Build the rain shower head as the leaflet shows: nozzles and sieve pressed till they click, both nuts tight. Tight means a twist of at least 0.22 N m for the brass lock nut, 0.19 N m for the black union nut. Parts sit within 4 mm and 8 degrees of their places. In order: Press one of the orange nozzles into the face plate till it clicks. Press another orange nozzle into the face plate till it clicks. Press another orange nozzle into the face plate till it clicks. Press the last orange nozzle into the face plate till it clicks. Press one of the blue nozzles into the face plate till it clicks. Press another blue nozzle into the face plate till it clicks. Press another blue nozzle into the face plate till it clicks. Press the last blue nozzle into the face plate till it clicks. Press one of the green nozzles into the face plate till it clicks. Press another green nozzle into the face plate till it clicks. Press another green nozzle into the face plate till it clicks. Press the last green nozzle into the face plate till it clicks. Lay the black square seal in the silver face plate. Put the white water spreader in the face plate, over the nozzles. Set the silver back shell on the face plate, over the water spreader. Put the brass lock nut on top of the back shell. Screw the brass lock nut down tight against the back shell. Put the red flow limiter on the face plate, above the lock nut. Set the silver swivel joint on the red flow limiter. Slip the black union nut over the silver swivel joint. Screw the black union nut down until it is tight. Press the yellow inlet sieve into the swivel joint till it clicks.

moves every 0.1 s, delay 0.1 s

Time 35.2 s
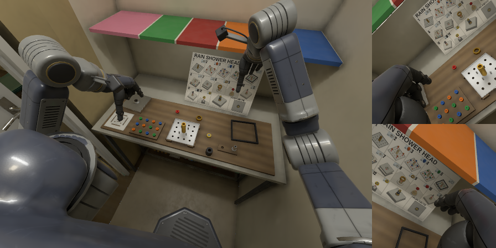C553 R548583365500600500538500592096t515488623i521606624m504606625r487607622l472604602e573584294 L451590339500600500461500408072t515512623i515394624m506456575r490460566l478461560e393596294

L496508498498499499500e498504490
L495512497496499498500
L493515497495500498500e498507483
L492517497495499498500
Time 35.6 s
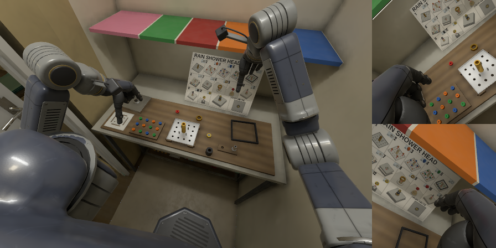C553 R548583365500600500538500592096t515488623i521606624m504606625r487607622l472604602e573584294 L449595339502600495462496408072t515512623i515394624m506456575r490460566l478461560e393598290

L492520496495499497500e499510477
L492523495495499496500e500511473
L491526493494499495500e502513472
L492528492494499494500e505515470
